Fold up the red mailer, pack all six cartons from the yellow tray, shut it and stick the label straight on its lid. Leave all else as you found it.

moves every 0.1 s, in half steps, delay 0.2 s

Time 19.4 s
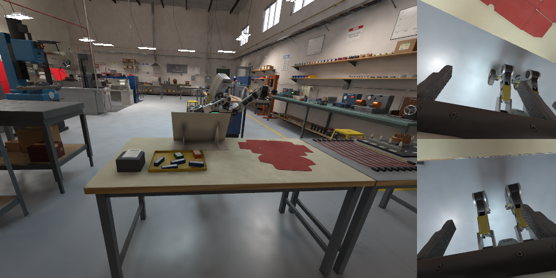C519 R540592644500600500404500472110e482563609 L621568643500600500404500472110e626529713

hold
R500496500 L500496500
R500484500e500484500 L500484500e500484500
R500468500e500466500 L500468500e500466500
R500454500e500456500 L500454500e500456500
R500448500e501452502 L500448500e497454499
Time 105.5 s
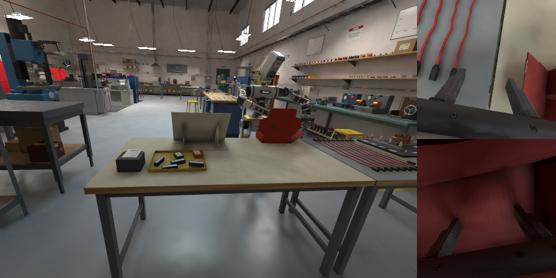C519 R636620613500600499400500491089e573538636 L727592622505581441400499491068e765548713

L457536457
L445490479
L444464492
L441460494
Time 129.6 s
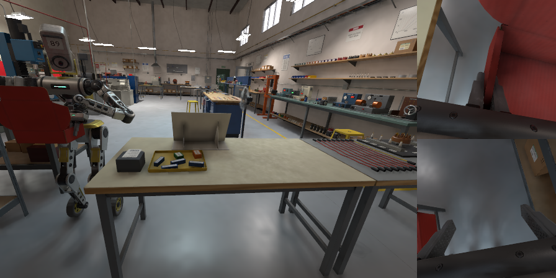C519 R199553475505586450401500489110e129512526 L309584489505586449401500490009e357567559

R497500502 L497500499 B505500507
B504500502
L498498501 B513500500
B526500500
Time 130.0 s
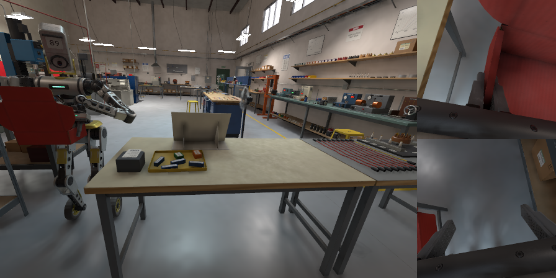C519 R203553470507586450401500486110e130513520 L312585487507586449401500486009e358567558

B540500500
R501502494 B550500500
B557500500
B560500500
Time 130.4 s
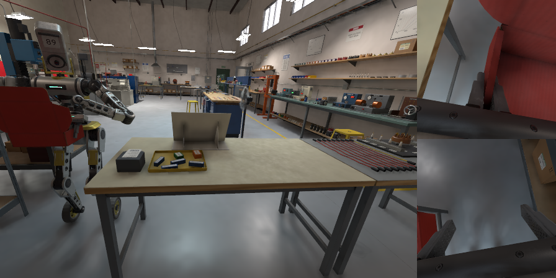C519 R204553457507586450401500486110e133513504 L314584475507586449401500486009e360567542

B560500500
B556500500
B549500500
B539500500
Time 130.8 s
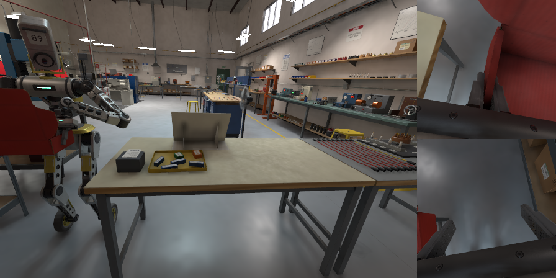C519 R208553428507586450401500486110e136513478 L318585445507586449401500486009e363567516

B527500500
B513500500
hold
hold
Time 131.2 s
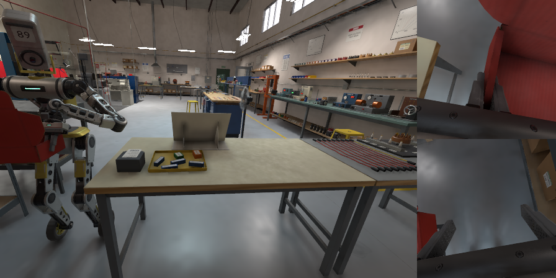C519 R210553415507587450401500486110e138513465 L320585432507586449401500486009e365567503

hold
hold
hold
hold
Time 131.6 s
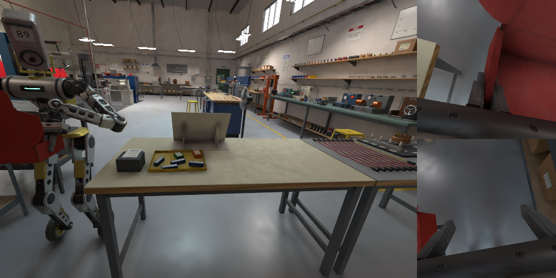C519 R210553416507586450401500486110e138513466 L319584433507586449401500486009e365567504

hold
B505500500
B512500500
B521500500
B529500500
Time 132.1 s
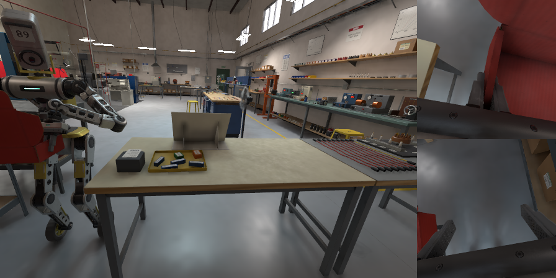C519 R210553415507586450401500486110e138513464 L320584432507586449401500486009e366567502

B537500500
B543500500
B549500500
B555500500
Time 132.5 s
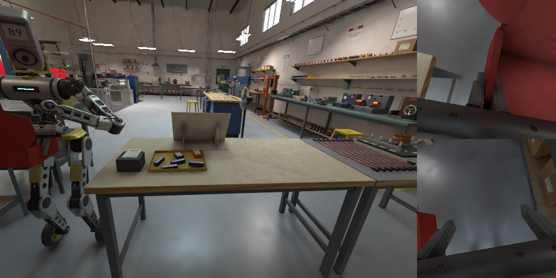C519 R212553401507586450401500486110e140513448 L322584418507586449401500486009e368567486

B560500501
B563500501
B566500500
B568500500
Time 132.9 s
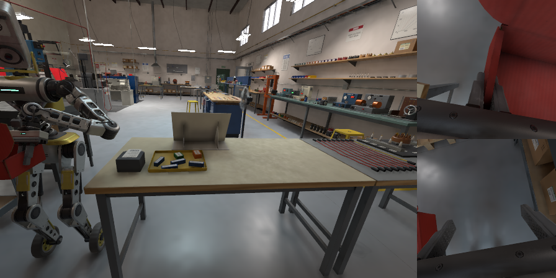C519 R216553376507586450401500486110e144513422 L325584393507586449401500486009e371567461

B569500500
B569500500
B568500500
B566500501
